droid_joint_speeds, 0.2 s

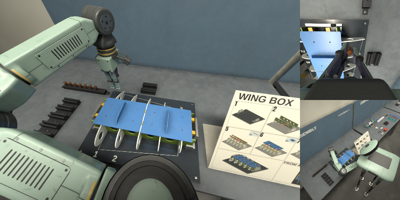R joints -78 109 71 107 67 101 67, 635 154 139, 0 1 -100, 98 -20 0, 13. Torso joints 605. Base. Head 0 49. Camera 234 0 482, 66 0 -75, 0 -100 0

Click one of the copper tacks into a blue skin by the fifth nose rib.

[-0.04, 0.09, -0.23, 0.60, -0.28, -0.11, -0.61, 1.00, 0.000, 0.000, 0.000, 0.00, 0.00, 0.00]
